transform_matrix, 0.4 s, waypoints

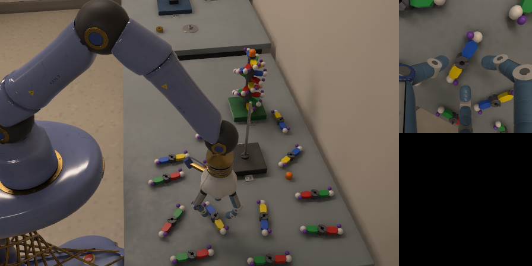R 514 -114 828, 0 0 -100, 96 28 0, 51, tips 0 -34 146, 29 17 146, -29 17 146. Base. Camera 380 -711 1675, 11 72 -69, 99 -15 0
matrix: -0.281 0.960 -0.004 0.514 0.960 0.281 0.002 -0.114 0.004 -0.004 -1.000 0.828; gripper: 0.051; thumb: 0.000 -0.034 0.146; index: 0.029 0.017 0.146; middle: -0.029 0.017 0.146
base: 0.000 0.000 0.000

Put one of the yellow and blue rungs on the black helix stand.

matrix: -0.272 0.962 -0.002 0.511 0.962 0.272 0.002 -0.116 0.003 -0.002 -1.000 0.797; gripper: 0.052; thumb: 0.000 -0.034 0.147
